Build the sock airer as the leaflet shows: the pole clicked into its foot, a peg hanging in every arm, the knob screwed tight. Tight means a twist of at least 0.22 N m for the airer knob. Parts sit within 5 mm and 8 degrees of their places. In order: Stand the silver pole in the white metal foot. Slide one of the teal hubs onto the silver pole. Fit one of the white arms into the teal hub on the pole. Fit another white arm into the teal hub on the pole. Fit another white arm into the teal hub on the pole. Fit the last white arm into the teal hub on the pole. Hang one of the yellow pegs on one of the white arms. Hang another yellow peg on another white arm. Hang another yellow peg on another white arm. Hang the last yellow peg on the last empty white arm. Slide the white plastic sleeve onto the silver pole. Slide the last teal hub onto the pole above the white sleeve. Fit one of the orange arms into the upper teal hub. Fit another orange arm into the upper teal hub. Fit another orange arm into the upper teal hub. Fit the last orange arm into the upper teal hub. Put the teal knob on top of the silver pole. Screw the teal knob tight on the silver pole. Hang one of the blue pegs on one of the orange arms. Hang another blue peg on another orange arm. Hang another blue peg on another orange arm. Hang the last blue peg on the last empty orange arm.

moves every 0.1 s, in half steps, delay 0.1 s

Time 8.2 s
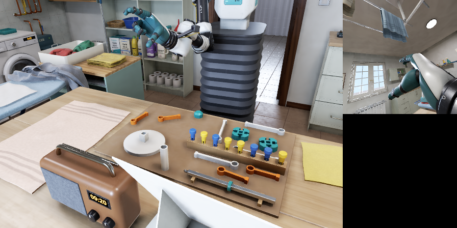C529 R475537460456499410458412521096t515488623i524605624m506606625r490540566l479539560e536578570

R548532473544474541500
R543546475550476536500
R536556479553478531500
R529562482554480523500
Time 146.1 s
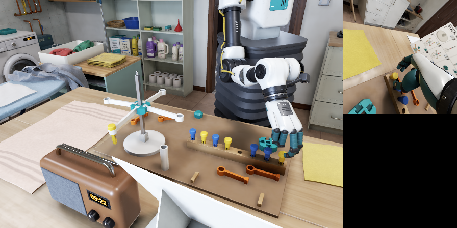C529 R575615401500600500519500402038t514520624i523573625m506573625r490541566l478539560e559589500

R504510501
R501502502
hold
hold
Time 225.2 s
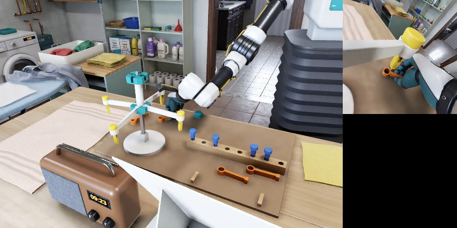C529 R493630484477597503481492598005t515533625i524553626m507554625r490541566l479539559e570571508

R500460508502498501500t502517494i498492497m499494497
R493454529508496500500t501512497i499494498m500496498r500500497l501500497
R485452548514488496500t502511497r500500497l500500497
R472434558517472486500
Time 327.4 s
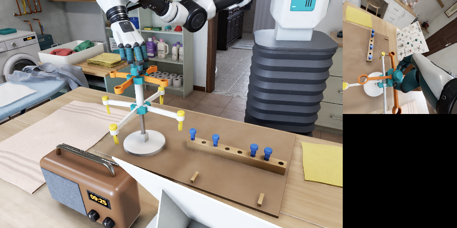C529 R470563442500600501552501415037t515520624i524573625m506572625r490540566l479539560e517535506

Rt500499500i500496500m500495500
Ri500496500m500497500
R503496503500508500500i500496500m500500499
R503498503500532500500i500496500
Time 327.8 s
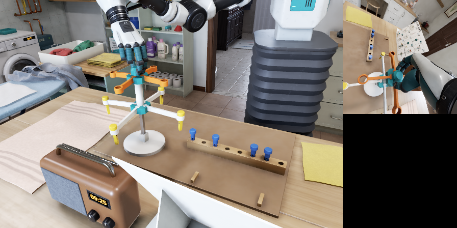C529 R470563442500600501552501414034t515519624i524568625m506568626r490540566l479539560e517536506

R503498505500556500500i500498500
R503496505499568502500t500507499m500496499r500500499l500500499
R503496505498580501500t501513498i499496499m500492499r500500497l500500497
R501498502498590499500t501518496i499492497m500489497l501500497
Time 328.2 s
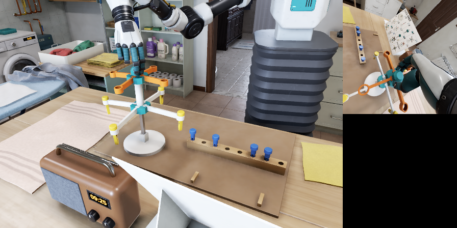C529 R470563442499600501515501401032t515522624i524567626m506570625r490541566l478539559e515547520

R501498502500600500500t501515497r500500497
R502498501500606500500m499488496r500500497l501501498
R503496503500612500500i498492498l501500498
R503496503500612500500r500500497l500500498
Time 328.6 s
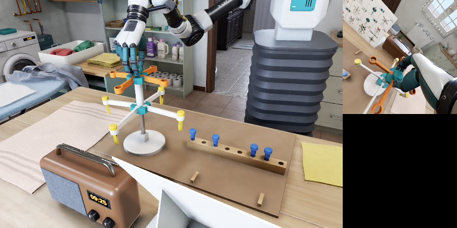C529 R470563442500600500447500415030t516523624i524566625m506570626r490540562l479540556e520556520

R503496503502614501500r500500497l500500498
R503496503502614501500
R505496506502614501500t499514497r500501497l500501498
R506496506502612501500
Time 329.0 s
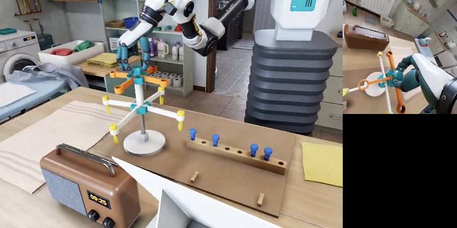C529 R469563442501600499402501480029t517524624i524567625m506569626r490540559l479540553e533558500

R506496506504606501500
R507496504504598501500r499501499l500501499
R507496504502584501500
R507496504502552499500
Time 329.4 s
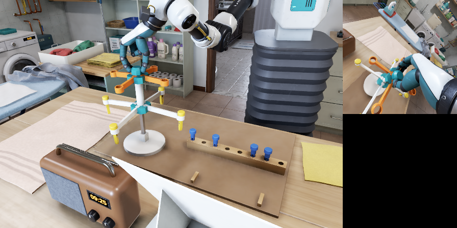C529 R469563442500600500413500550029t517523624i524567625m506569626r490542557l478541552e539546485

R507496504502520499500t498514496r500501499
hold
hold
R505496504500500500500
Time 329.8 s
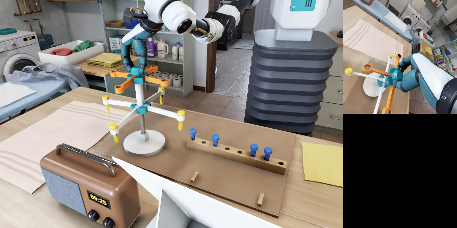C529 R469563442500600500422500563029t516523624i524566625m506569625r490543556l478542551e539543484

hold
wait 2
Rt498512497i499494498m500492497
R510496503t499504499i500498499m500497499
R511496503501498498500t500499500i500501500m500501500
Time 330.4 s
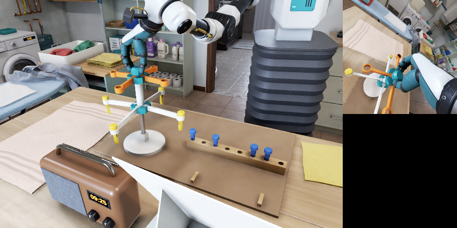C529 R469563442499600500423499563030t516523624i524567625m506569626r490543556l478542551e540543484

Rt500497500i500503500m500503500
R510496503t500495500i499504500m500504500
Rt499491501i499510500m500510500r500498503l500499503
Rt499494501i499510500m500507500r500498506
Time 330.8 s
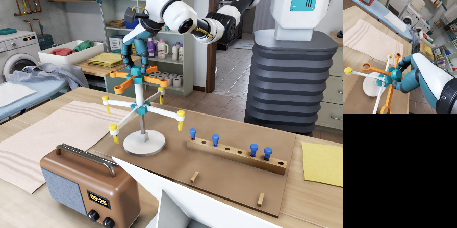C529 R470563442500600500422499563042t516518624i524574625m506575626r490542557l478541552e540543484

Ri499509500r500498506l501497504
Rt499500500i500502500r500500503l501499505
Ri501498500r500500502
R501496502498496499500i501497500r500500502
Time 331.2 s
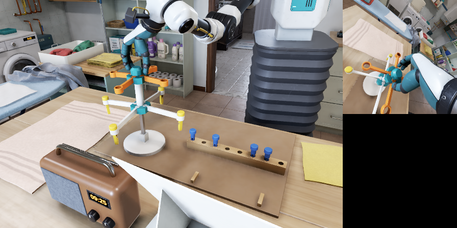C529 R470563442500600500422500563050t515515625i523581625m506579626r490540562l479539558e540543483

R503496503498470499500r500500502l500500502
R503496503500438500500r500500502
R503496503500414500500r500500502
R501496502500400500500
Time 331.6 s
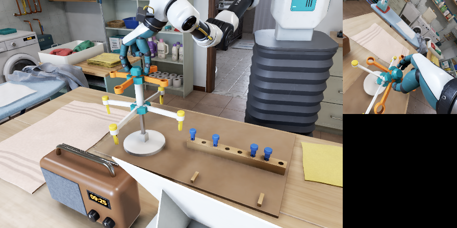C529 R470563442500600500405500530049t515515625i524579625m506579626r490540565l478539560e538553491

R503496503500392500500
R503496503500388500500
R501496502500388500500
R502496501498388499500
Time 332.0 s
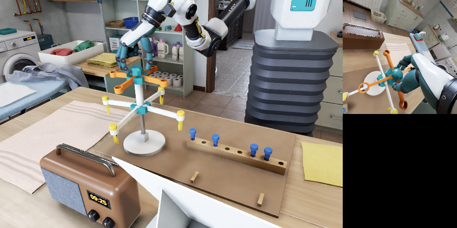C529 R470563443500600501411500454049t515515625i524579625m506579626r490540566l479539560e528560509

R502494501499388498500
R504494501499388498500
R504494501499390498500
R502496499499396498500
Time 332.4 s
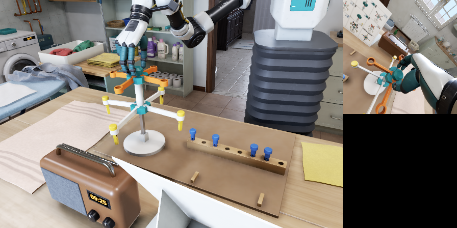C529 R470563443499600502470502404049t515515625i524579625m506579626r490540566l479539560e516552523

R501494498497402497500
R501496498499416498500
R502496501498424499500
R504498501498430499500
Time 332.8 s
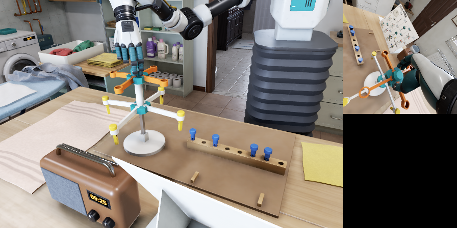C529 R470563442500600501532501405049t515515625i524579625m506579626r490540566l479539560e515542513

R506496502500450500500
R506494502500476500500
hold
hold
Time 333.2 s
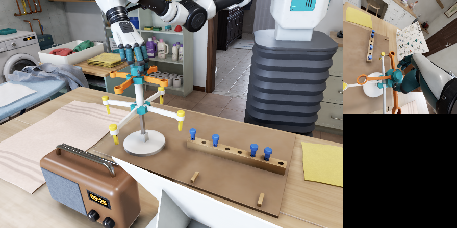C529 R470563442500600500553500415049t515515625i524579625m506579626r490540566l479539560e517535505

hold
hold
Rt500502500i500498500m500497500
Rt500505500i500495500m500494500
Ri500495500
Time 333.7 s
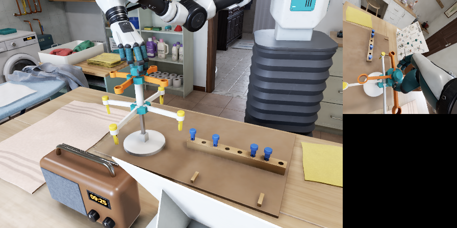C529 R470563442500600500552500415047t515516625i524578625m506578626r490540566l479539560e517535505

R505496504t500505500i500495500m501494500
Rt500504500i500495500m501494500
Rt500504500i500495500m500494500
Rt500499500i500495500m500494500
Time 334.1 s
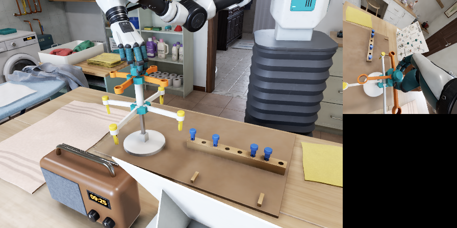C529 R470563442500600500552500415035t515520625i524571625m507570626r490540566l479539560e517535506

Ri500495500m500499500
Ri500495500m500500499
R503498503499520502500t500503500i500499500m500497499
R503498505499546502500t501510498i499498499m500494498r500500499l500500499
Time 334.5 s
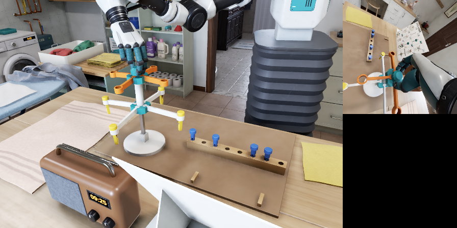C529 R470563442500600500551500414034t515519625i524567626m506568626r490540566l479539560e516537507

R505496506500564500500t501515497i499495498m500492498r500500497l501500497
R505496506500572500500t503519496i498491498m499490497
R505496504500584500500m499489496r500500497
R507494504500594500500r500500497l501500498
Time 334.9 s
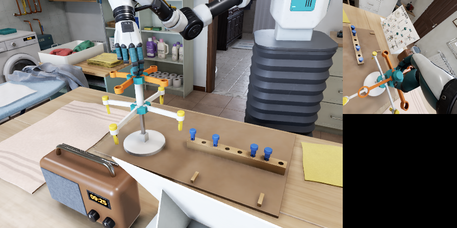C529 R470563442499600501508501400030t514522624i524567626m506568626r490540563l479539557e515548521

R508496502498604499500i499490497l500500498
R506496502498610499500t503516496r500500497l500500498
R506496502500614500500r500500497l500500498
R506496502502614501500
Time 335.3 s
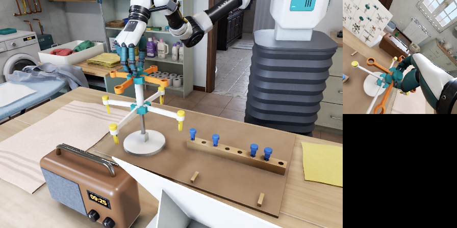C529 R470563442500600500439500421030t514523624i524568626m506568626r490540560l479539555e521557519

R508496502502616501500r500501498l500501498
R508496502502614501500
R508496502502614501500
R508496502502612501500r500501499l500501499
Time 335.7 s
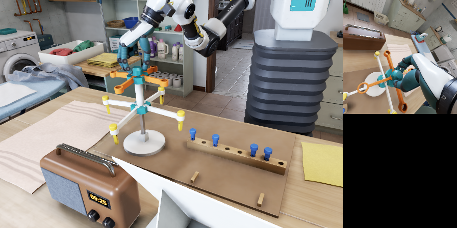C529 R469563442500600499401500489030t515523624i524568626m506568626r490541558l479540553e534558498

R508496500502604501500
R508494500502596499500
R510494501502568499500r499501499l500501499
R510494501502534501500
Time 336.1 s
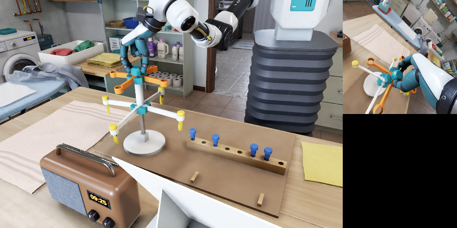C529 R469563442500600499417501556030t515523624i524568626m506568626r490541557l478541552e539544485

hold
hold
R505496504500500500500
hold
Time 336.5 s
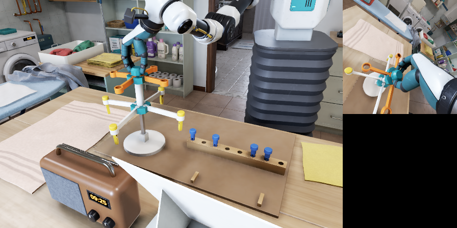C529 R470563442500600500422500562030t516523624i524568626m506567626r490542556l478542551e539544484

R506494502
hold
Rt500515496r500501500
Rt500509498i499494498m500494498
R508496500t500501500i500499500m500499500r500499500
R509496499501500498500t500498500i500502500m500502500r500499500
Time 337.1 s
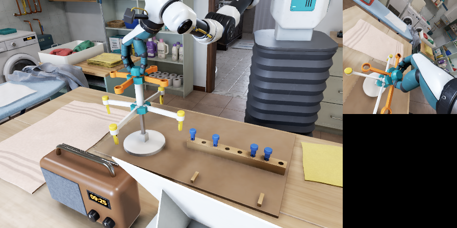C529 R469563442499600500422500563031t516522624i524568625m506567625r490543556l478542551e539543484

Rt500496500i500504500m500504500
Rt500491500i500510500m500511500r500500502l500499501
Rt500494500i499510499m500511499r500500504l501498503
Rm500508499r500499503l501498506
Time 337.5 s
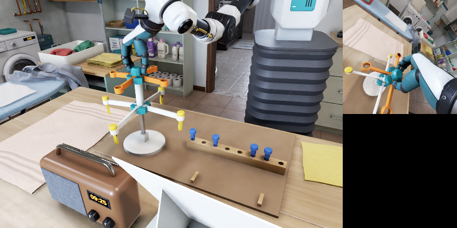C529 R470563442500600500422500563045t516516624i524576626m506575626r490542557l478541552e540543483

Rt499500500i499502500m500502500r500499506l500499504
R503494503500484500500m500499500l500500502
R503494503500452500500i500498500r500500504l500500502
R503496503500426500500i500499500r500500502
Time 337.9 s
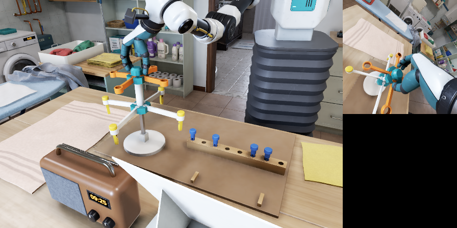C529 R470563442500600500417500556050t515515624i523580625m506580625r490540563l478540556e539547486

R503496505500408500500r500500502
R501496504500396500500l501500501
R501496502500388500500l501500501
R504496501498386499500r500500501
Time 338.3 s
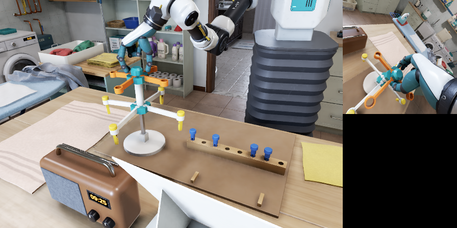C529 R470563442500600501400500493049t515515624i523579625m506579625r490540565l478540558e533559502

R504494501498388499500l500499501
R504494501498388499500
R504494501499388498500
R506496502499388498500
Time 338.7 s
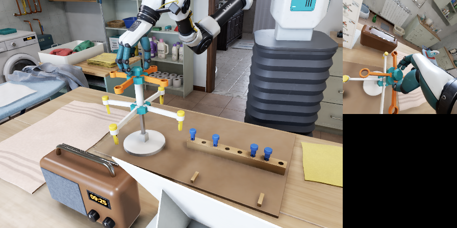C529 R470563442499600501436501423049t515515624i523579625m506579625r490540566l478539559e519556521

R504496501499394498500
R502494501499400498500
R500494500499408498500
R502496501499420498500
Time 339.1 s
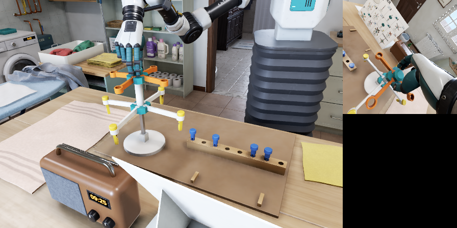C529 R470563443499600501505501400049t515515624i523579625m506579625r490540566l478539559e515546519

R502496501498426499500
R506496502498438499500
R508494502500466500500
R505494504500488500500
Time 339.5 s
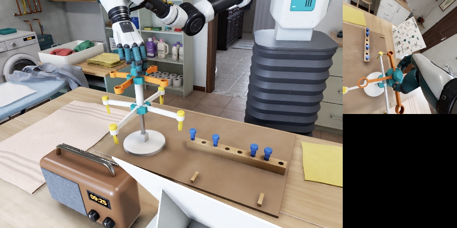C529 R470563442500600500550500414049t515515624i523579625m506579625r490540566l478539559e516536507

hold
hold
hold
hold
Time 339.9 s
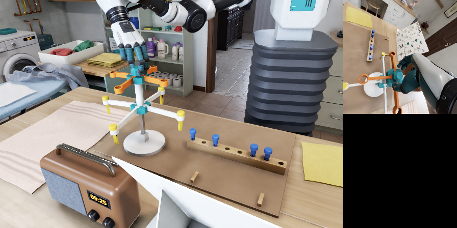C529 R470563442500600500552500415049t515515624i523579625m506579625r490540566l478539559e516536506

Rt500505500i500495500m500495500
hold
Rt500505500i500495500m500495500
Rt500504500i500495500m500495500
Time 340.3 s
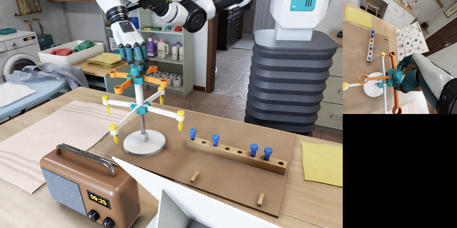C529 R470563442500600500552500414040t515519624i523574625m506574625r490540566l478539559e516536506

Rt500504500i500495500m500495500
Rt500504500i500495500m500495500
Rt500499500i500495500m500495500
Ri500495500m501500500
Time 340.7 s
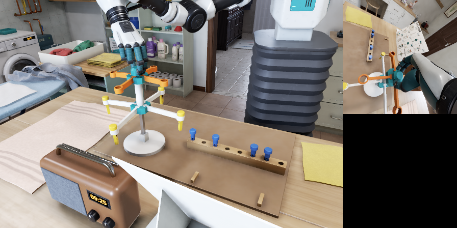C529 R470563442500600500552500414033t515521625i523568625m506570625r490540566l478539559e516536506

R503496503499510502500i500495500m500501500
R503498503501536502500t500503500i500499500m500498500
R503498505502558501500t501509499i500497499m500495499r500500498l501500499
R505498506500568500500t501514497i499495498m500493498r500500497l501500497
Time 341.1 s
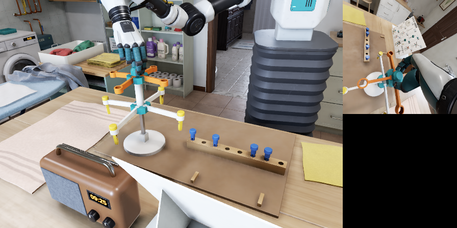C529 R470563442499600501532501405032t514521624i524567626m506570626r490540566l479539559e515542513

R503498505498578499500t502516497i499493498m500491497
R503498503498590499500t502516496i498491497m499490496r500500497l501500497
R503496503500602500500m499489496r500500497l501501497
R503498503500608500500
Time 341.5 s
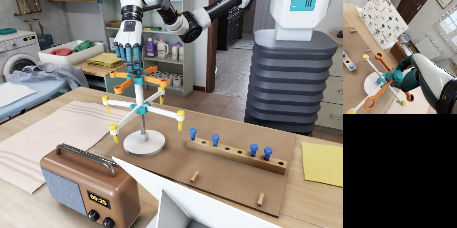C529 R470563442500600501472501404030t515524624i524567625m506570626r490540562l479539555e516551524

R503498503500612500500t502514497r500500497l500500498
R503498503500616500500l500500498
R503496503502616501500r500501497
R503496503504614501500
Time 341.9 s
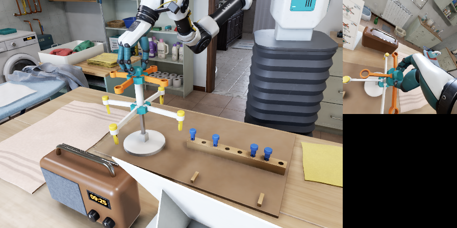C529 R470563442501600499412500453030t516524624i524567625m506570625r490540559l479540553e527560510

R505498504504614501500t500514497r500501498l500501499
R505498506502614501500
R506498506502606501500
R507498504504600499500i499491498r499501499l500501499
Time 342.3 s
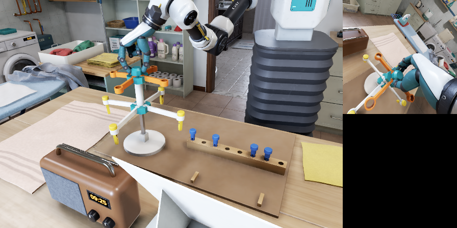C529 R469563442500600499404501528030t516524624i524567625m506569625r490541557l479541552e537553492

R509498505504584499500
R510496503502548501500
R510496503502516501500t499514497r500501499
hold
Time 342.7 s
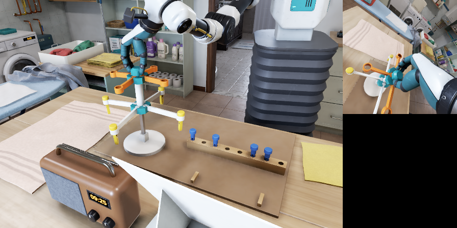C529 R469563442500600500422500562030t516523624i524567625m506569625r490542556l478541551e539543484

hold
R506496502500500500500
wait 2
Rt498515497
hold
Rt499507499i499496499m500495499
R511496503t501500500i501500500m500499500
